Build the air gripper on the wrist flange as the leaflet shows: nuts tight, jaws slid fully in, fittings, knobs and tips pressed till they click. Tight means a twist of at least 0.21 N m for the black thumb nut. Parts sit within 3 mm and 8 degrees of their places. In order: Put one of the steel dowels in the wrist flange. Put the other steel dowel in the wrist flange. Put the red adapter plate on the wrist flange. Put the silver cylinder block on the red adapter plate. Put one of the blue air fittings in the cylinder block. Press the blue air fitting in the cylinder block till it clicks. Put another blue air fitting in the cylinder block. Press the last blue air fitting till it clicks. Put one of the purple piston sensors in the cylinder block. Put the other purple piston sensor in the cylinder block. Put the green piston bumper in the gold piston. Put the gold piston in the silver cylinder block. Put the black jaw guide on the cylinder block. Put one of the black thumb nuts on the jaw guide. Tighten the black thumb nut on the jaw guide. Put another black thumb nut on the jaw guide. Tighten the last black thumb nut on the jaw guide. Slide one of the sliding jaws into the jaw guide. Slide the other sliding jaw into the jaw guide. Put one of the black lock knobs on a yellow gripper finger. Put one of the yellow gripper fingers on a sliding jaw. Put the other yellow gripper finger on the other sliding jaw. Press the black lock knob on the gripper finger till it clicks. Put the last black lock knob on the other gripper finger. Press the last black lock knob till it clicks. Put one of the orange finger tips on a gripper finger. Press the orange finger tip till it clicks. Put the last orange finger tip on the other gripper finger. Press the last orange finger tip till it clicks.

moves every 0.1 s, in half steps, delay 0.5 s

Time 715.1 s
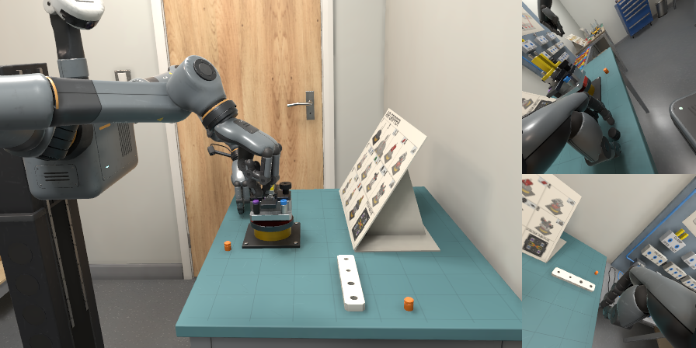C516 R495561435499600500594501466000t514542622i524551625m506544568r487541561e397510391 L478609550500600499483501599015t517476623i525432625m506456575r487459567e427522637

Lt500497500i500505500
Lt500497500i500505500
Li500504498
Lt501489497i499511495m500500497r500500497
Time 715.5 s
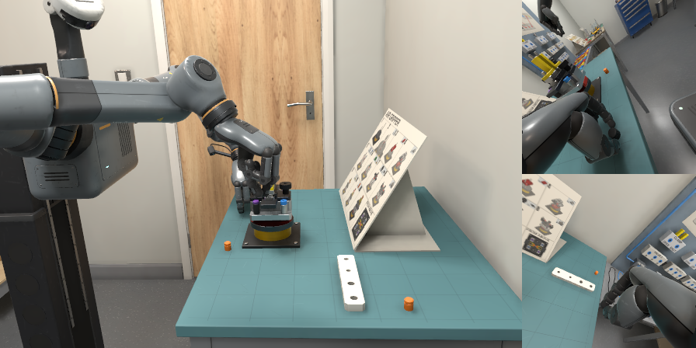C516 R495561435499600500594501466000t514542622i524551625m506544568r487541561e397510391 L478609550500600499483501599008t517472623i525438625m506456575r487459567e427522637

Lt502481494i499517492
Lt503480493i499517492m500500497r500500497
Lt504480493i499518492m500500497r500500497
Lt505481494m500500497r500500497
